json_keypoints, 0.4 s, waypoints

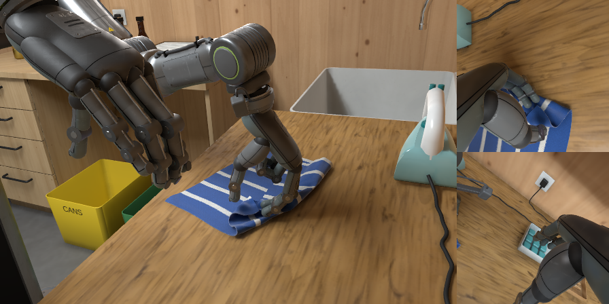R 680 -203 225, 0 0 -100, 100 0 0, 114, tips 18 -13 147, 25 124 148, 5 125 149, -15 125 145, -33 123 122. L 731 26 37, -43 -16 -89, -81 -37 46, 41, tips 18 -26 148, 28 -85 149, 8 -85 149, -12 -48 78, -26 -46 71. Camera 961 -512 410, -40 81 -43, 91 41 -7
{"right": {"points": [679.8, -202.6, 345.4, 612.5, -202.5, 225.6, 746.7, -202.6, 225.3], "thumb": [17.7, -12.6, 147.0], "index": [25.1, 124.1, 148.4], "middle": [4.7, 124.6, 149.1], "ring": [-14.9, 125.1, 144.7], "little": [-33.4, 122.9, 122.4]}, "left": {"points": [782.4, 44.7, 143.5, 706.2, 14.8, 50.7, 755.4, 37.3, 23.0], "thumb": [17.9, -26.4, 148.4], "index": [28.3, -85.1, 149.2], "middle": [7.7, -84.8, 148.9], "ring": [-11.7, -47.9, 78.2], "little": [-25.6, -46.5, 70.6]}}

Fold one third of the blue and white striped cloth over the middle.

{"right": {"points": [679.9, -202.6, 345.3, 612.7, -202.6, 225.4, 746.9, -202.6, 225.3]}, "left": {"points": [779.5, 36.0, 141.6, 701.4, 11.7, 48.6, 750.2, 35.2, 21.3], "thumb": [18.0, -26.5, 148.4], "index": [28.7, -84.2, 150.0], "middle": [7.9, -84.8, 149.2], "ring": [-11.7, -48.0, 78.4], "little": [-25.5, -46.9, 71.0]}}
